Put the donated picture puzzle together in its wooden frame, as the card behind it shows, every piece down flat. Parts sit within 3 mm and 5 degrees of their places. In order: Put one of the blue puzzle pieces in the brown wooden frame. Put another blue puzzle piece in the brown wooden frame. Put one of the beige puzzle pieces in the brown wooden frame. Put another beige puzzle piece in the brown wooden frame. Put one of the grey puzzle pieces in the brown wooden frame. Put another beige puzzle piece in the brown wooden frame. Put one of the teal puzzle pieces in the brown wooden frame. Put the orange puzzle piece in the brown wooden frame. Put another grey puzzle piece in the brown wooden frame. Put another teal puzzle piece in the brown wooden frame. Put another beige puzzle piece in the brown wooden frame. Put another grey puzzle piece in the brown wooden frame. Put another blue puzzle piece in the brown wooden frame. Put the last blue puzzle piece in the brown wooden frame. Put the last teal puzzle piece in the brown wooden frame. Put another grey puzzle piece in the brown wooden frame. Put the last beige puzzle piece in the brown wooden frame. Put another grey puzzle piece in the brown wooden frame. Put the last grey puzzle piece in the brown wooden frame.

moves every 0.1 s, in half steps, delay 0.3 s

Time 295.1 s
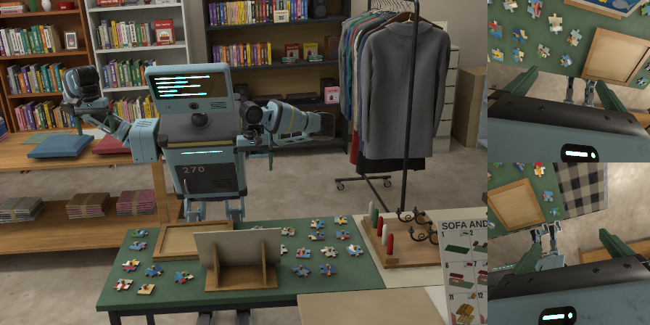C522 R351628656500600499400500500110e315611712 L502668636499600500400499501110e566641669

L617548503
L609544503
L596540502
L574530500
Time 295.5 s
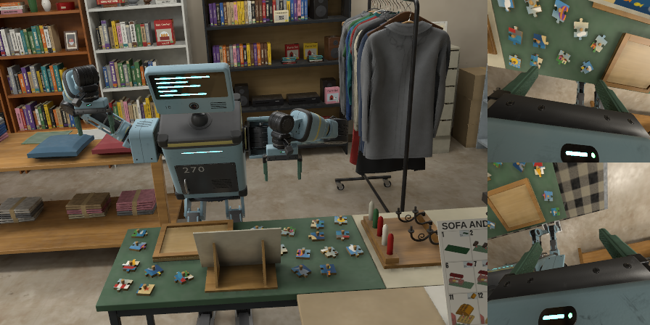C522 R351628656500600499400500501110e315611712 L528679637499600501400499501110e580652686

L554522500498498498500
L534514501
L518506501
L506502500
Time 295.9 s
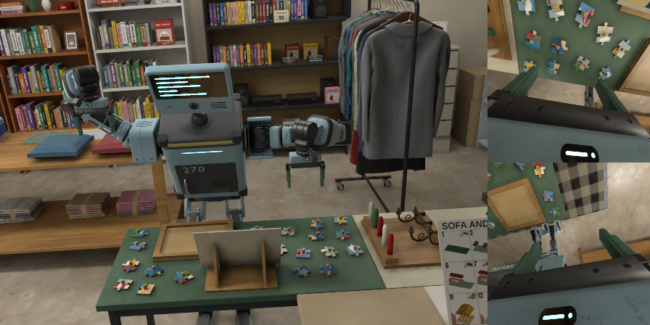C522 R351628656500600499400500501110e315611712 L545686637500600500400500501110e585657697

hold
L500500500
hold
hold
R498500500
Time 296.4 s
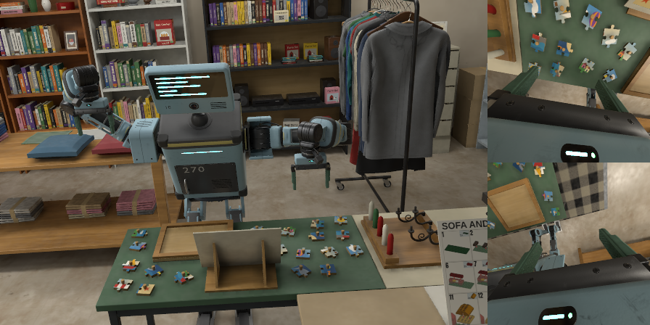C522 R351628656500600499400500501110e315611712 L547687637500600500400500500110e586658699

R494502502500502500500
R488504503500504498500
R482506503498508498500e491508515
R476508506498510498500e490510521
R471512508498510498500e486516521
R467516509498512496500e484520523
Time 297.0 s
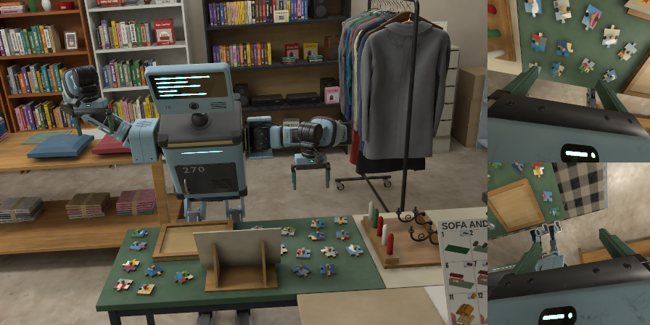C522 R349628656501600499400501503110e314612714 L547687637500600500400500500110e586658699

R463520509498514494500e482524526
R461522511500516494500e480528526
R459528513500516494500e478532526
R459534511497516492500e476538528
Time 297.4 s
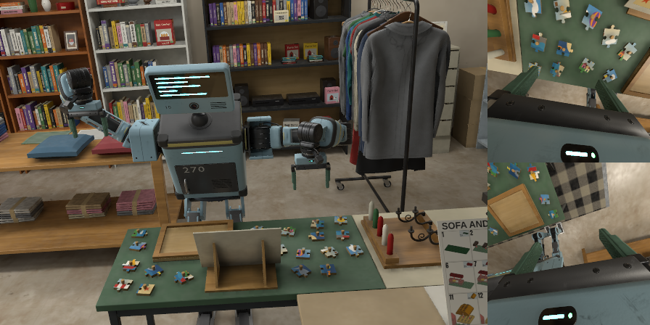C522 R343631658503600497401503512110e311617719 L547687637500600500400500500110e586658699

R461538509499516492500e476542526
R461544509501516490500e478546522
R466548507501514490500e477550518
R472552504501512490500e477556514
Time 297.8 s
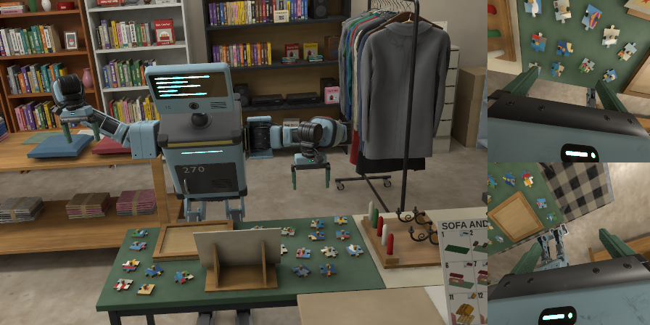C522 R334638660509600495403510523110e305625725 L547687637500600500400500500110e586658699

R478556500501510490500e479558508
R486560495501508490500e480560502
R495562490503506490500e482560495
R503562488503502490500e485556487
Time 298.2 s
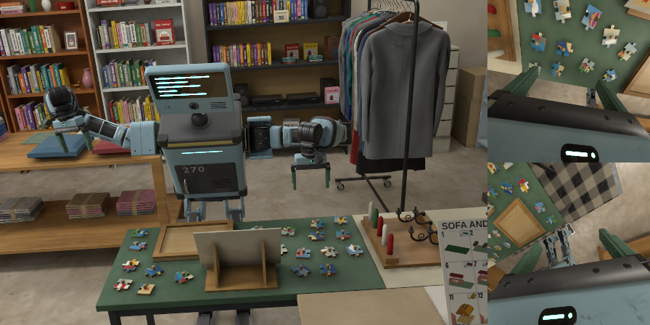C522 R328647661515599495407516532110e302634727 L547687637500600500400500500110e586658699

R513562483503500490500e486560481
R522558478503496492500e490556471
R530554476504494494500e493548460
R536550473504492496500e496544456
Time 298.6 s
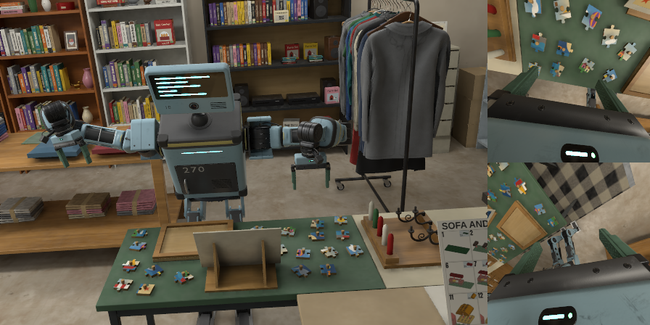C522 R326662659524597496410524537110e297650725 L547687637500600500400500500110e586658699

R544546470502490498500e498542454
R550542472502490500500
R552534472500488502500
R552530472500486504500
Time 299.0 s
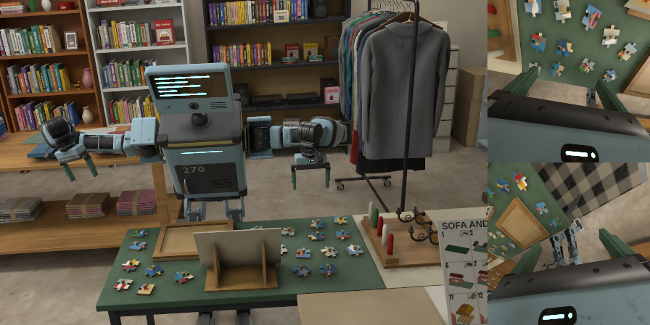C522 R333674653528596500409527533110e296660716 L547687637500600500400500500110e586658699

R554526476500486506500e512510445
R554520478499486508500e504456474 Le498502500
R553516482497486510500e506454471
R553518482497486512500e511470459
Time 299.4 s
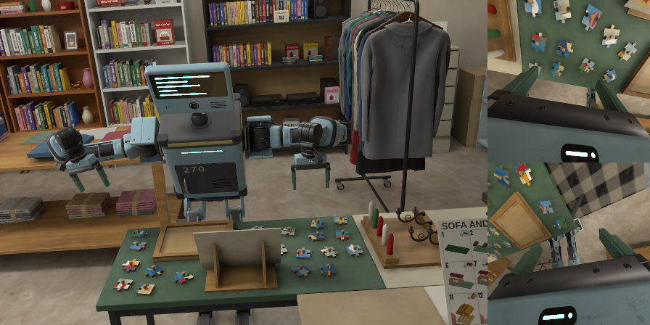C522 R345682647526596503406525524110e298670701 L547687637500600500400500500110e586658699

R549516482497486512500e514484453 Le498494504
R541508487497488510500e515486459
R533506491497490510500e515486463
R529506492497490512500e512484469
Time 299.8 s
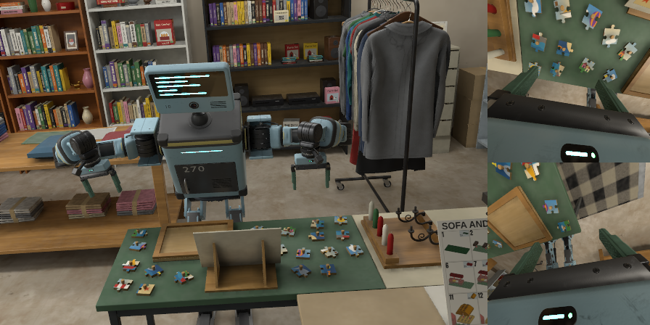C522 R355685643518598504403517514110e301663693 L547687637500600500400500500110e586658699

R527504492497490512500e514480469
R522502494497492510500e512482475
R516504497497494508500e511484483 Le500500500
R514502497497496508500e509486485
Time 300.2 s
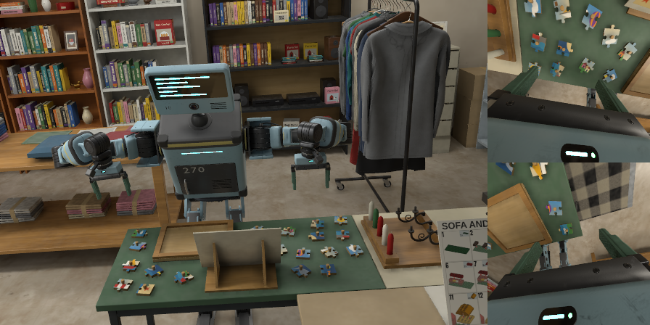C522 R362686641510599503401510507110e303660687 L547687637500600500400500500110e586657699

R510500497498496506500e507486489
R508500497498498504500e505492492
R504500500498498502500e502494498
hold
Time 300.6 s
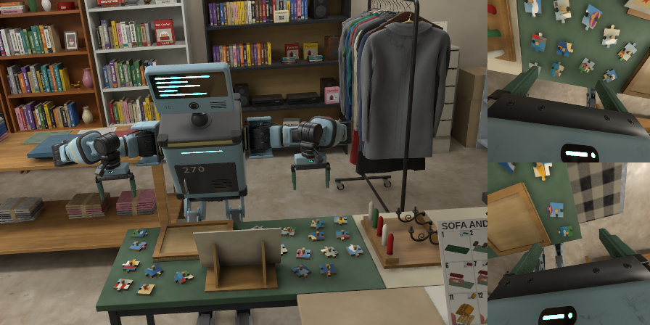C522 R366687640502600501400502502110e306656682 L547687637500600500400500500110e586657699

R500500500500500500500
hold
hold
hold
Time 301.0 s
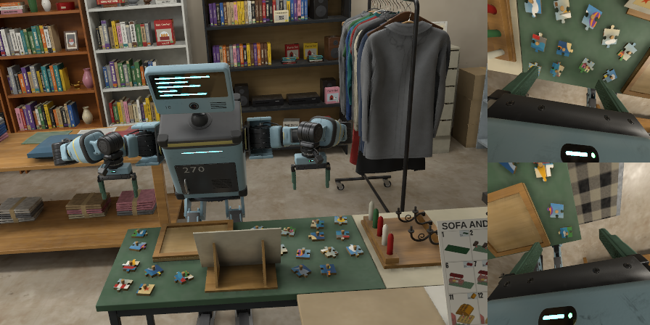C522 R367687640500600500400500500110e306655682 L547687637500600500400500500110e586657699

E510509
E535529
E565554
E584570
E582568
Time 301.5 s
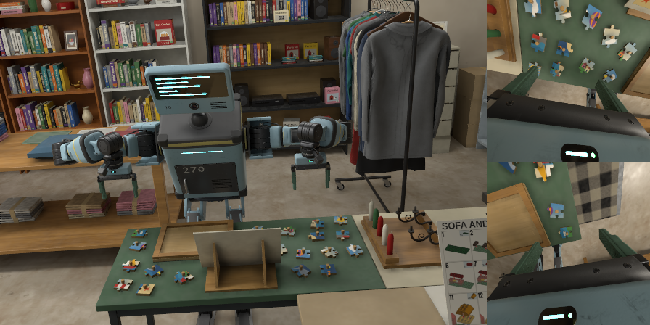C522 R367687640500600500400500501110e306655681 L547687637500600500400500500110e586657699

E558548
hold
hold
hold
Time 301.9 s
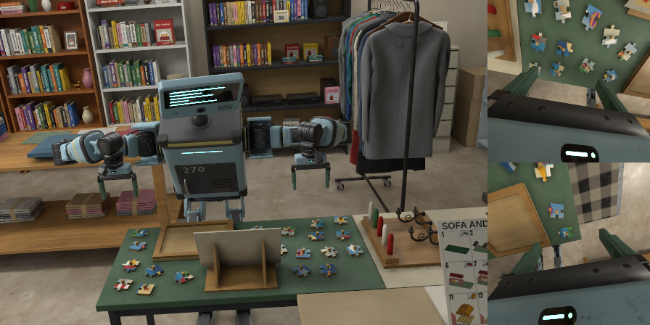C522 R367687640500600500400500501110e306655681 L547687637500600500400500500110e586657699

hold
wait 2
R503508486500508500460 L501502496500492500460
R505518468500516500460 L501506490500482500460
R509530444500528500460 L503510484500468500460
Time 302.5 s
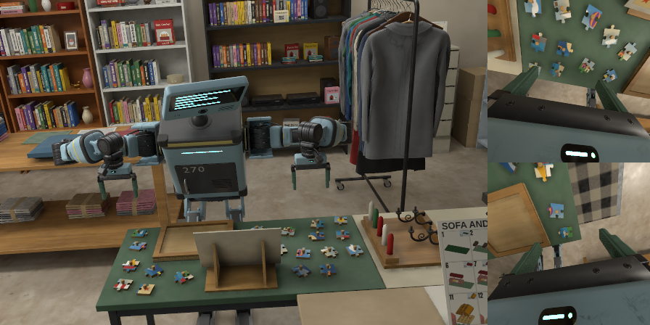C522 R367687640500600500400500501110e306655681 L547687637500600500400500500110e586657699

R513540422500540500460 L504512478500454500460
R517550404499550502460 L505514474500442500460
R517556391499556502460e548514436 L506516470500434500466
R519558386499560502473e551512440 L507518468498432499500
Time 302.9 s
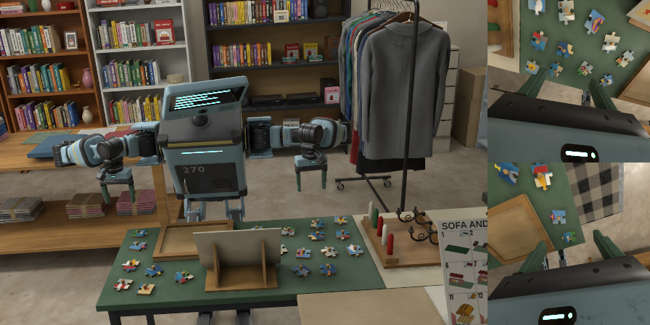C522 R369692631500600500401500517075e310657675 L548688635500600500402500482068e585657697

R520558384497560501500e561516437 L505518468498432499500
R520558384497560501500e566520439 L505516468496432499500
R518560388498558499500e571522442 L504518470497434497500
R516554395497554501500 L504516470497434497500
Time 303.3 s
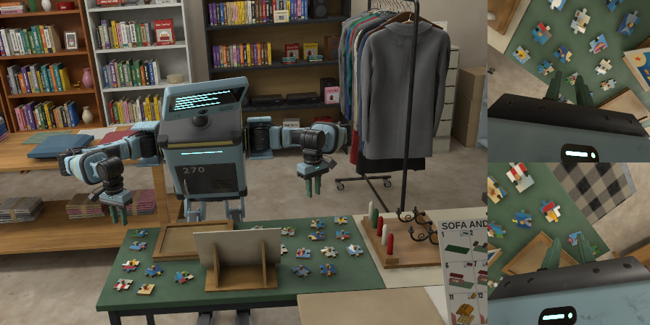C522 R373703607500600501417499556026e322660661 L549692628501600500422500438027e584657693

R514548405497548501500 L502516469498432499500
R513548426497538501500 L502518469499432497500
R509542446497528501500 L501516468499432497500
R504532465497518501500 L498516470499432497500
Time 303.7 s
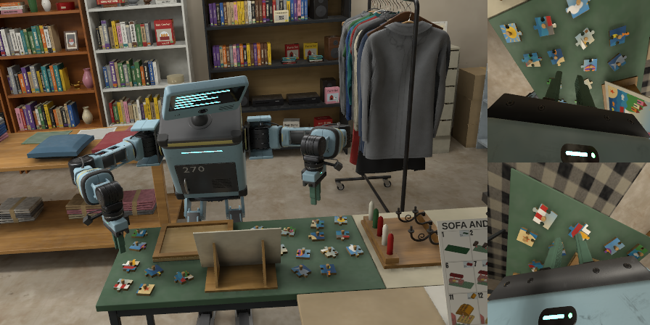C522 R376714586500600501443499582026e335664651 L550695622503600499456500410027e582657689

R503518480498510499500e517506495 L499516468499432497500e485494471
R501508492498504499500e505502498 L499516468499432497500e485492471
R501502498 L496514469499432496500e483496471
L494516470501434496500
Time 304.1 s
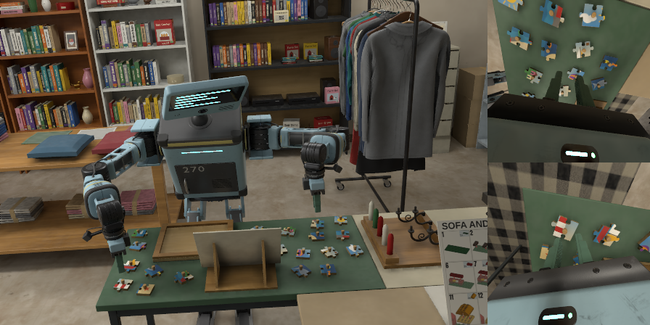C522 R378723574500600501463499593026e347668645 L550699615504600501506501400027e580658683

L494518470501432498500
L492518469501432498500
L490518469501432498500
L489516471501432498500
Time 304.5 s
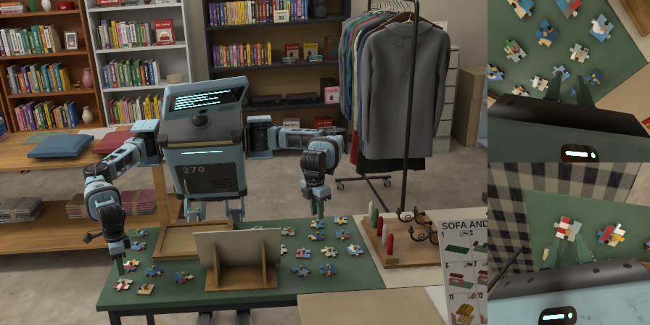C522 R378724573500600500464500593026e348668644 L549703608506600505560501420027e575657675

L488516473501432498500
L487518472501432498500e479498476
L485518471503432499500
L484516473502434501500
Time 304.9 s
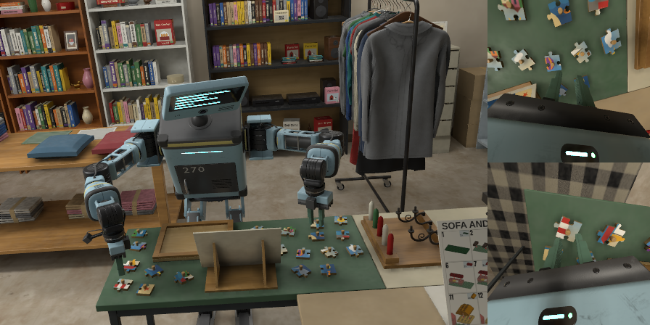C522 R378724573500600500464500593026e348668644 L547707601503600509592500460027e570659668

L483518475502434501500
L481516474502432501500
L481516474502432501500
L481516474500432500500
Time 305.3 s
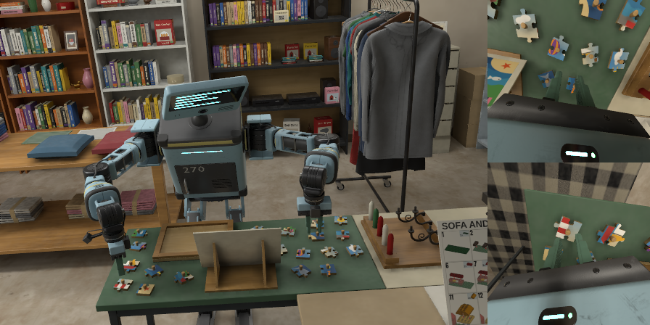C522 R378724573500600500464500593026e348668644 L544710595499599511600500510027e565659662

L481518476500432500500
L479516476502432501500
L479516476501432503500
L478518477501432503500
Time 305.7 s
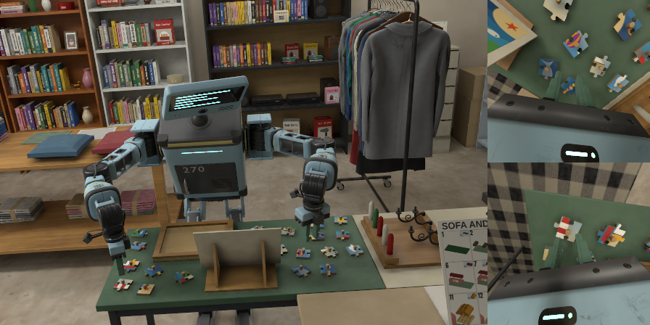C522 R378724573500600500464500593026e348668644 L540714590493599511581500558027e561661658

L480518478499434502500e493502495
L479516480499438502500
L481514481501444503500
L486518485501456504500
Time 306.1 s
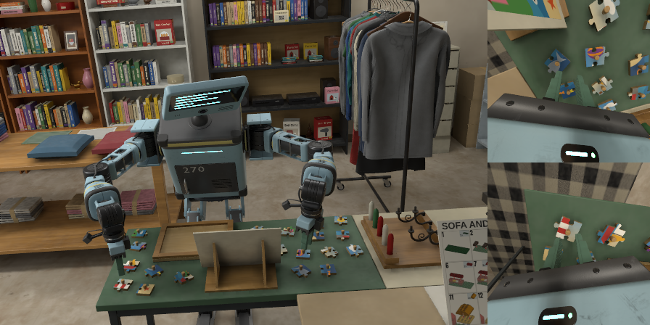C522 R378724573500600500464500593026e348668644 L535718584487599507542499591027e558663656

L491522490499468504500
L495522496499480502500
L497516497500490500500
hold
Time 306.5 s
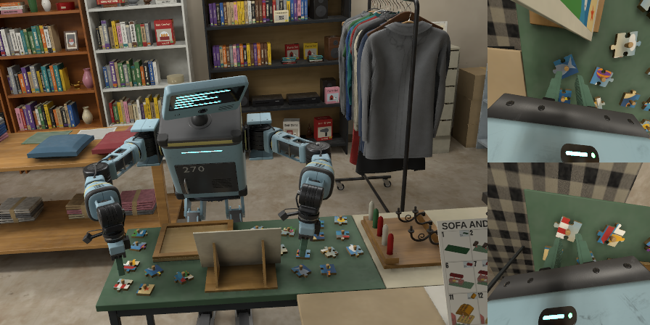C522 R378724573500600500464500593026e348668644 L532721581483599502509499600027e557664655

hold
L500500500
hold
L500504500
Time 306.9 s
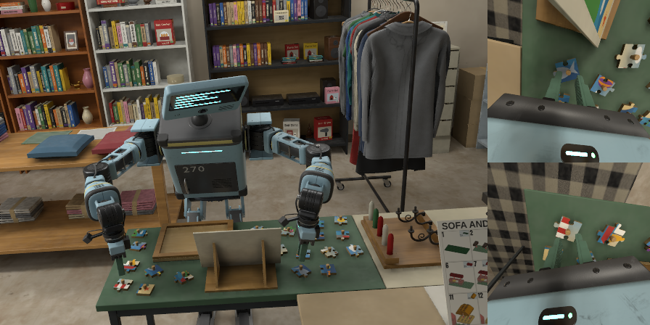C522 R378724573500600500464500593026e348668644 L531724580483598500499500600027e557666655

L498518499
L496534499
L496542499
L498540499
L500532500
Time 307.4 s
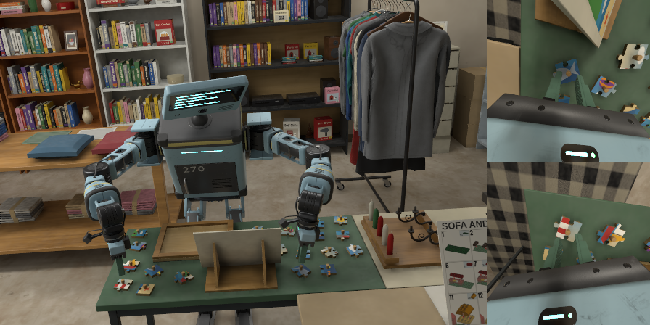C522 R378724573500600500464500593026e348668644 L531728580483598500499499600027e556667655

L500524500
L500516500
L500508500
hold
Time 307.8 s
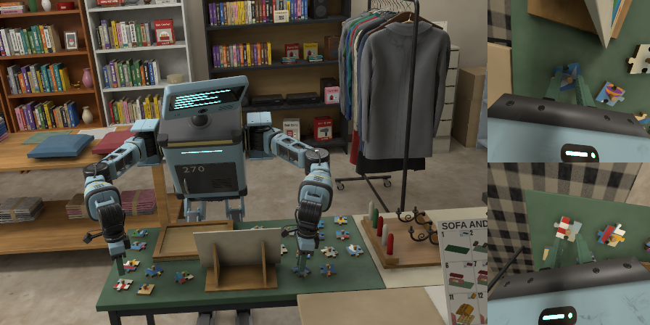C522 R378724573500600500464500593026e348668644 L530736580483598500499499600027e555671654

hold
L500504500500500500474
hold
hold
hold
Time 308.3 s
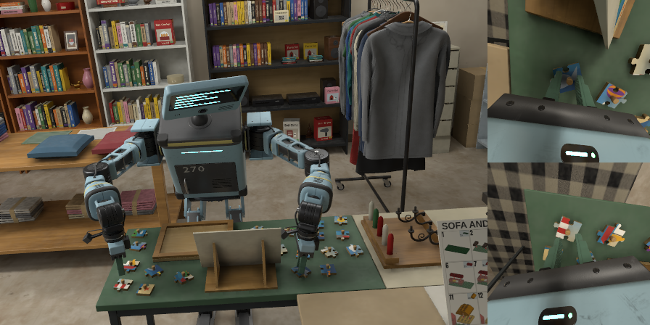C522 R378724573500600500464500593026e348668644 L530736580483598500499500600022e555671654

L500496500
L500478500
L501458504500504500500
L499444515500512500500
L499444527500526500500
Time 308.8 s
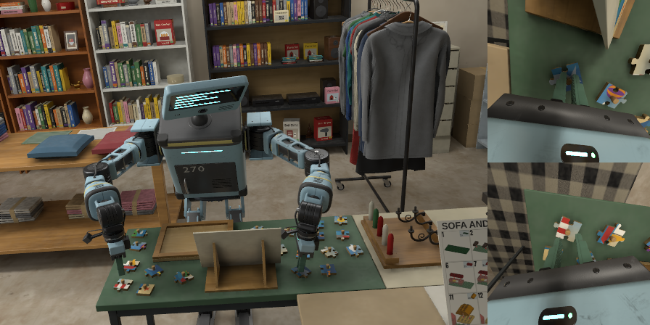C522 R378724573500600500464500593026e348668644 L530736580483599500499500600011e556670654

L500450542500540500500
L499468557502552501500
L496486566502560501500
L492498569502566501500e530492530
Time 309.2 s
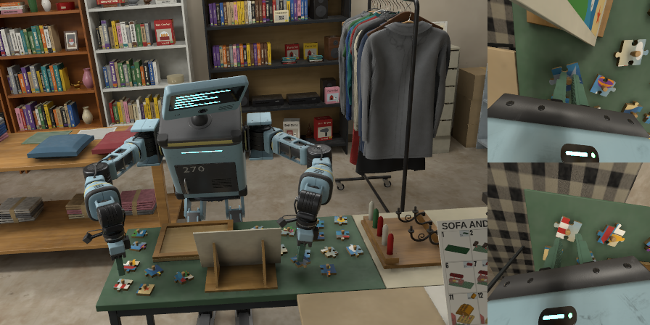C522 R378724573500600500464500593026e348668644 L530724584483599502513500599011e560665658

L490500571502568501500
L485500571502568501500
L480500569500566500500
L472500567500566500500
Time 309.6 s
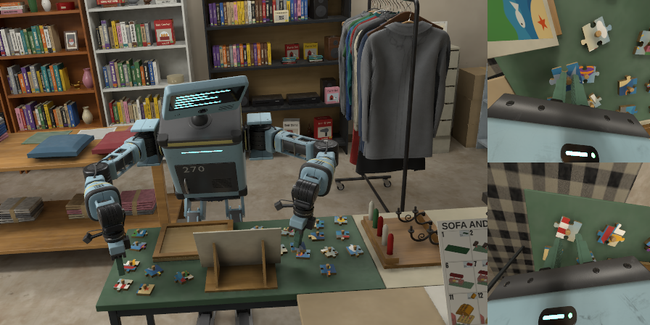C522 R378724573500600500464500593026e348668644 L529721598486599510556500583011e567664665

L467500565502568501500
L462500561502568501500
L457500557502566501500e499496497
L450500552502566501500e491492488
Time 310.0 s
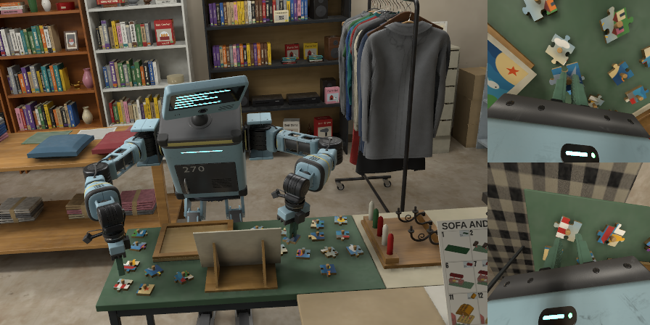C522 R378724573500600500464500593026e348668644 L525721612491599514586500551011e570664669

L445498546500566500500
L442498543500568500500
L441500541500568500500
L438500538500566500500
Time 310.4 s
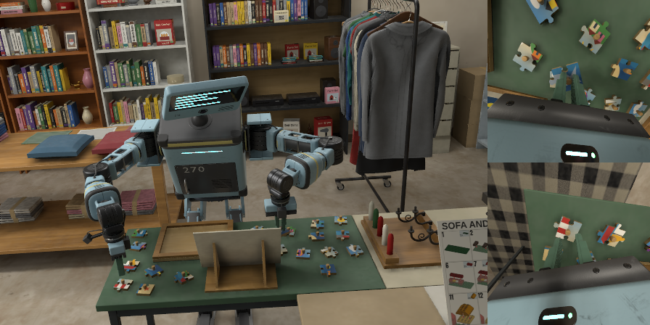C522 R378724573500600500464500593026e348668644 L516721624500598517600500502011e570663668

L435500534502566501500
L434500530502566501500e457494459
L433500527500566500500e450492457
L434500525500566500500e445496457
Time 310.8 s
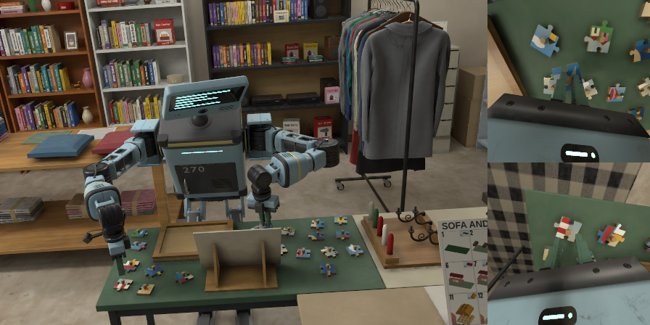C522 R378724573500600500464500593026e348668644 L503721633508599515588500452011e565664662

L432500525500568500500e443498459
L431500522500568500500
L431500522500566500500
L429500520501566503500
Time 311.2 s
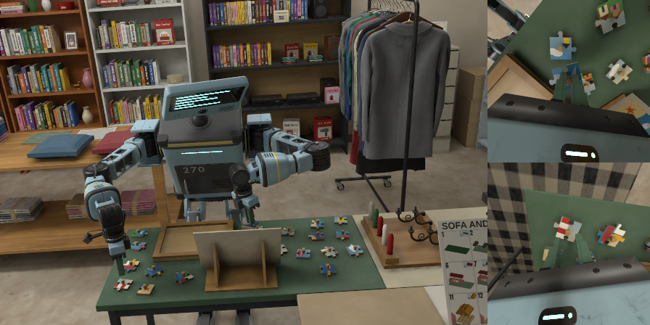C522 R378724573500600500464500593026e348668644 L488721639515598509553500415011e554663653

L430500518499568502500
L430500518500566500500
L431500516500566500500e430492477
L429500515500566500500
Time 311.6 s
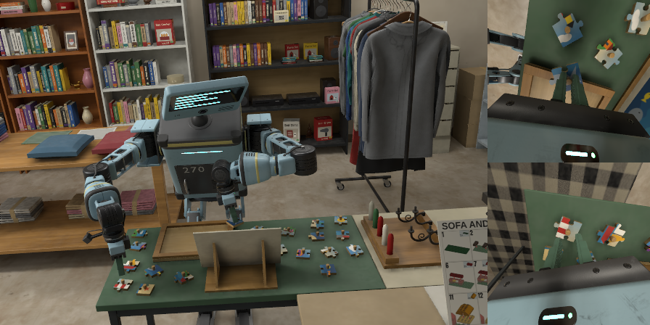C522 R378724573500600500464500593026e348668644 L471721644517598500498500400011e536663643

L429500515500566500500
L429500515500568500500
L430500513499568502500
L430500511499568502500
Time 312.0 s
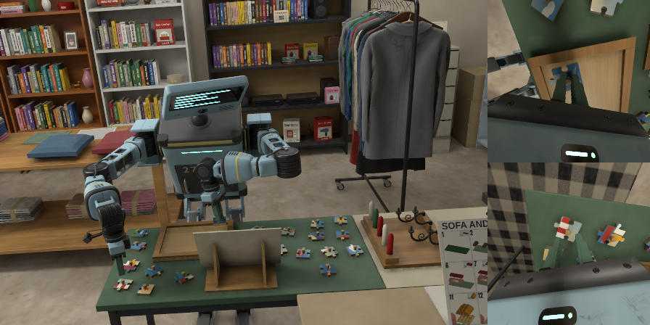C522 R378724573500600500464500593026e348668644 L455721648516598491450500413011e520662639

L430500513500568500500
L428500513500566500500
L428500513500566500500
L430500511499568502500
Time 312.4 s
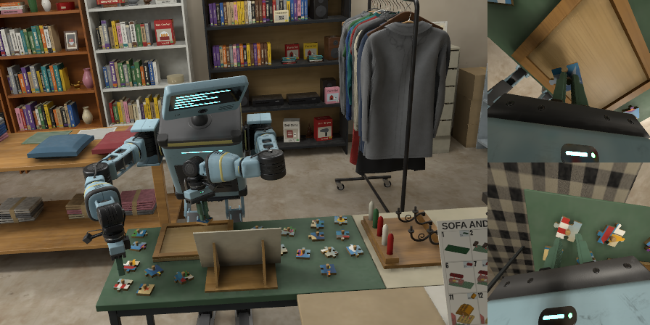C522 R378724573500600500464500593026e348668644 L442721650510598486417500444011e510662637

L430498511499568502500
L433498510500564500500
L437500510500560500500
L448506509500550500500
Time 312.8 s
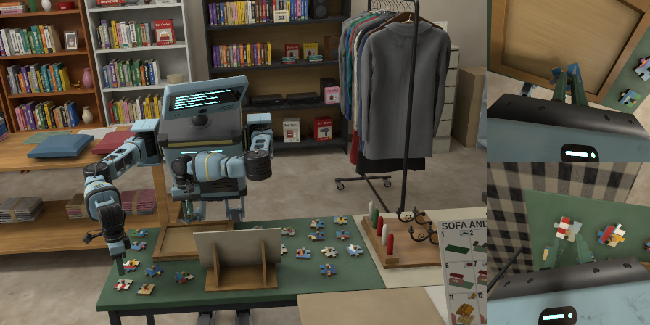C522 R378724573500600500464500593026e348668644 L426721653502598482400500491011e498662637

L461514508500538500500
L473518503500526500500
L485516501499514502500
L493512502499506502500
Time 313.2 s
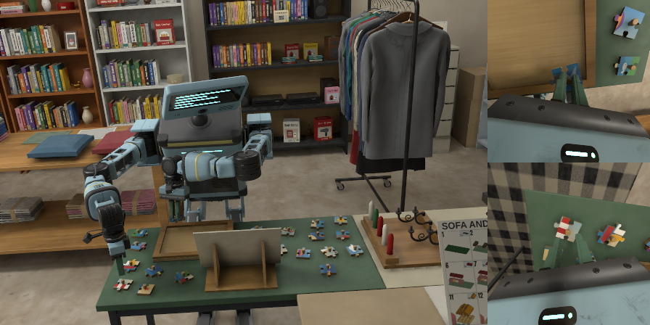C522 R378724573500600500464500593026e348668644 L412722655494599484408500538011e487662639

hold
hold
hold
L501512496
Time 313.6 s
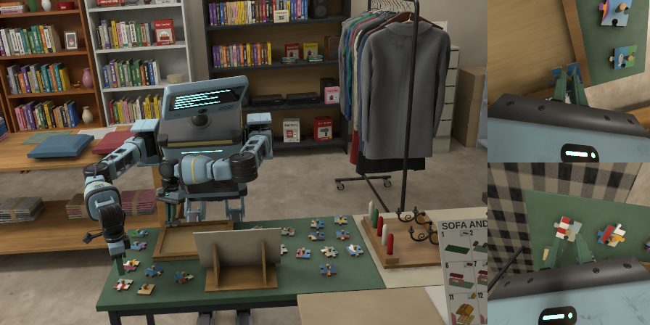C522 R378724573500600500464500593026e348668644 L409725656492598484412500547011e486664639

L500522494
L500522494
L499516497
L500514500
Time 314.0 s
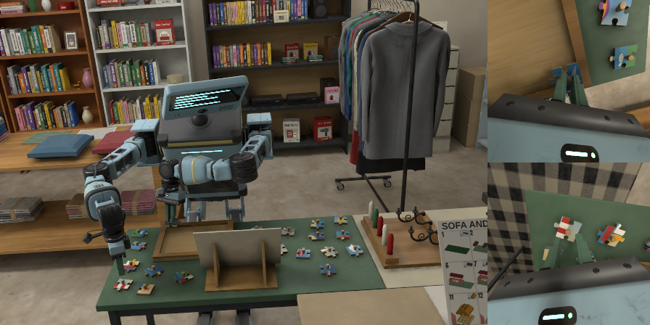C522 R378724573500600500464500593026e348668644 L409726655492598484412500547011e486664639

L500512500
L500512500
L500512500
L500510500
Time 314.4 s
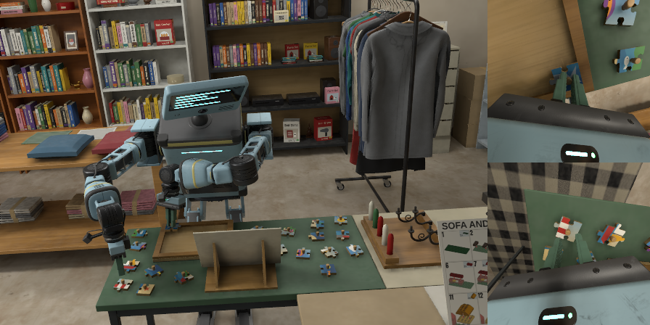C522 R378724573500600500464500593026e348668644 L409730655492598484412500547011e486667639

L500506500
hold
hold
L500504500500500500515
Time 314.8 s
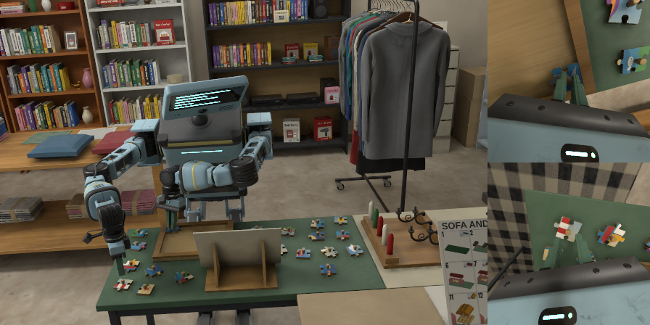C522 R378724573500600500464500593026e348668644 L409733654492598484412500547011e486668640

hold
hold
hold
L503494499
R500500500 L503476499
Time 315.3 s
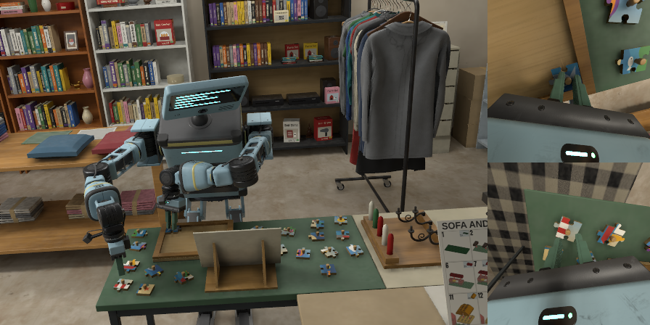C522 R378724573500600500464500593026e348668644 L408733655492598485412500547026e485668640

L509458499500498500500
L522450497500496500500
L547460493500490500500
L574480490503484499500
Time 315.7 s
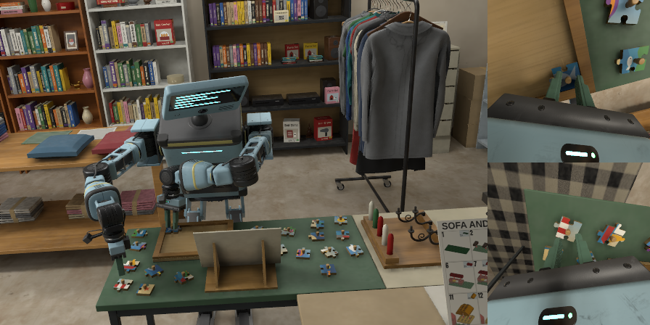C522 R378724573500600500464500593026e348668644 L409729655492598484412500547026e487666639

L596494487505480498500
L613498487504478499500e605490497
L622500486503476499500
L624500484503474497500
